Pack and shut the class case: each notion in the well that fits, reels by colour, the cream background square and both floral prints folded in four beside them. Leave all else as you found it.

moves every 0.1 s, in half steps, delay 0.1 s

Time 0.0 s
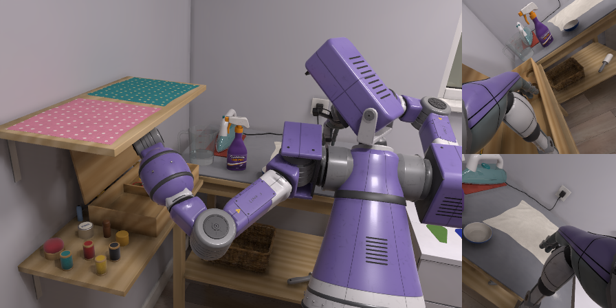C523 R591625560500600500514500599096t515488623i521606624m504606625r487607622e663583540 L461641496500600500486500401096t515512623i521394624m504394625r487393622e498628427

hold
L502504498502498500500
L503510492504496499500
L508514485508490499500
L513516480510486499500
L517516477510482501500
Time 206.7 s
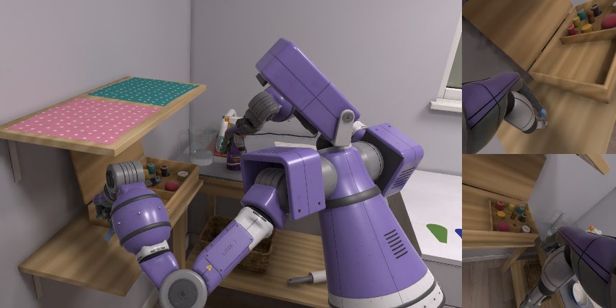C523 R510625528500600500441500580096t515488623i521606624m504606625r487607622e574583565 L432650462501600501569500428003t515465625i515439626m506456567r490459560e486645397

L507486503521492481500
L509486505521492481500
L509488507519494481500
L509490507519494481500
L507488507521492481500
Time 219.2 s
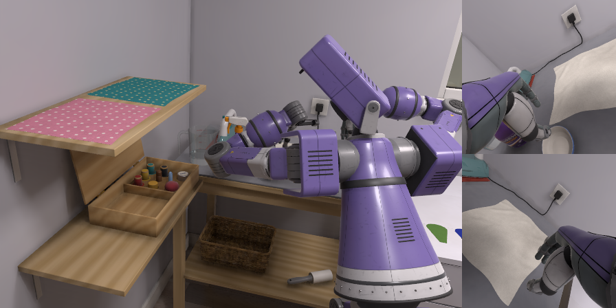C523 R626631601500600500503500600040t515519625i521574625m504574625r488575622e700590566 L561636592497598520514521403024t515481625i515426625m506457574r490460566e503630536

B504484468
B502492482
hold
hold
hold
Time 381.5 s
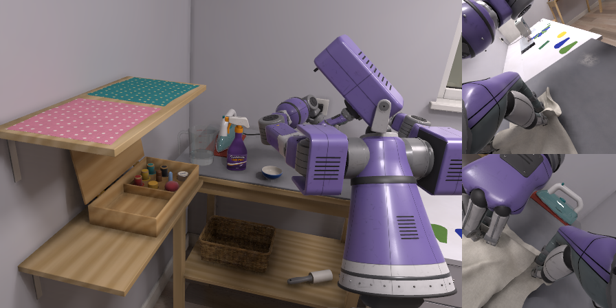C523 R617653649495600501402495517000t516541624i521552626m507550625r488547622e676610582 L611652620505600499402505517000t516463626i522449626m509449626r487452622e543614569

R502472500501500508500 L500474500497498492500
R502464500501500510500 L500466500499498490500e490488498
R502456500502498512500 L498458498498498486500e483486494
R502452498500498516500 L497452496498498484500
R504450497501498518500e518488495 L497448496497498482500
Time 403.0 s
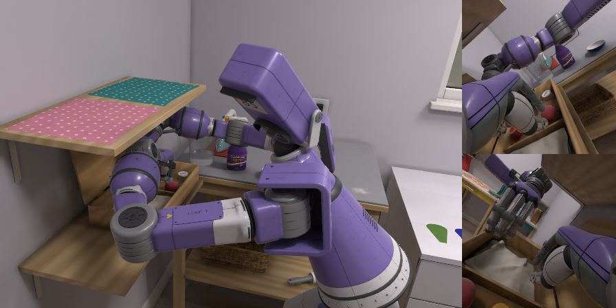C523 R434643536487589457475455414013t515533624i521561625m504560625r488560621e514622578 L458641520506594534485535407012t515467624i521440625m504439626r487439622e460618411

R529482502496506501500e538494527 L504486461512494498500e514502447
R529482502496506501500 L506486461510494499500
R529482502496506501500 L506486459508496499500
R531486502496506501500 L508488458506496499500
R531484502496506501500 L508488458506496497500
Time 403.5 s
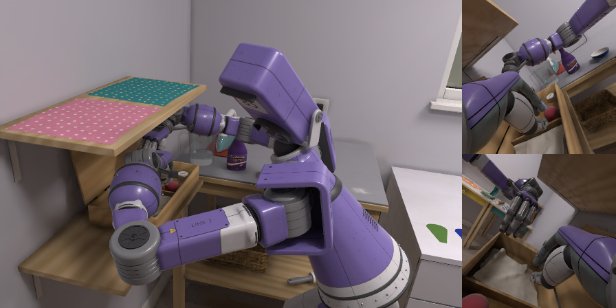C523 R442638536484588455470452417013t515533624i521561625m504560625r488560621e524621584 L459637509504590543491544411012t515467624i521440625m504439626r487439622e464620397

R531484502498506500500 L508488456506496497500
R526486500498506500500 L506490461504496499500
R524490500 L506494469
R518494499500502500500 L505496479500498500500
R514496500500502500500 L502498484
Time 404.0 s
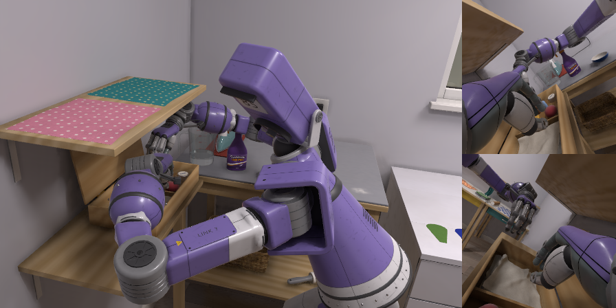C523 R449634536481587454467451420013t515533624i521561625m504560625r488560621e533620589 L461635500503588547494547412012t515467624i521440625m504439626r487439622e469620386

L502498490
R502500502
L500500500
R500500500
hold
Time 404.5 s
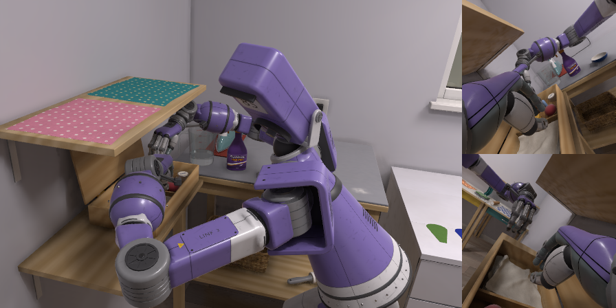C523 R450634536481587454466450420013t515533624i521561625m504560625r488560621e535620589 L461634498503588547494547412012t515467624i521440625m504439626r487439622e470620384

B499502500
B496508500
B491516501
R501498496 B487524502
B484529502
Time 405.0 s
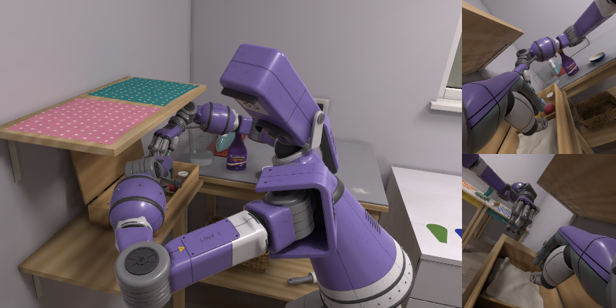C523 R451634532481587454466450420013t515533624i521561625m504560625r488560621e536620586 L462635493503589546495546412012t515467624i521440625m504439626r487439622e471620380

B484530502
B485529501
B488524501
B491517501
hold
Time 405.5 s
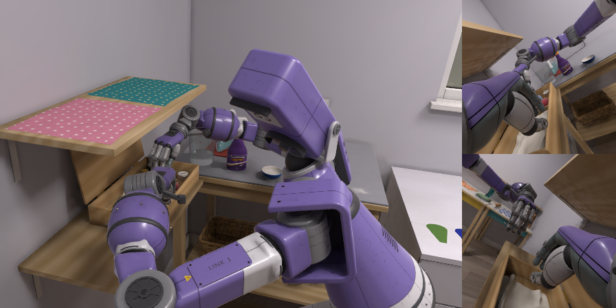C523 R455634514481587454467451420013t515533624i521561625m504560625r488560621e539620569 L466634476503588547495547412012t515467624i521440625m504439626r487439622e476620363

hold
hold
hold
hold
hold
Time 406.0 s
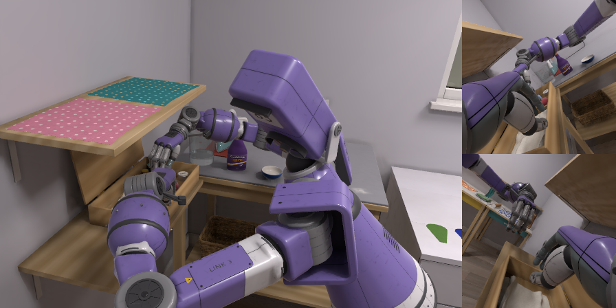C523 R455634514481587454467450420013t515533624i521561625m504560625r488560621e540620568 L466634475503588547495547412012t515467624i521440625m504439626r487439622e476620361

hold
R507498495 L501498492
R516496487500502500500 L503494481500498500500
R525492478 L507490467498498500500
R530488473500504500500 L508488456498496500500
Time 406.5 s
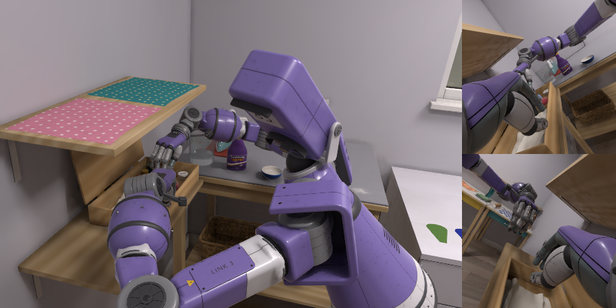C523 R457633512481587454466451420013t515533624i521561625m504560625r488560621e541620568 L467634473503589546496547412012t515467624i521440625m504439626r487439622e478619360

R534482467500506500500 L506484447498494500500
R539480460502506498500 L508480442498492500500
R542478453502508498500 L507478440496492501500
R542476453502508500500 L507478440496492499500
R540474454502510500500 L503476439496490499500
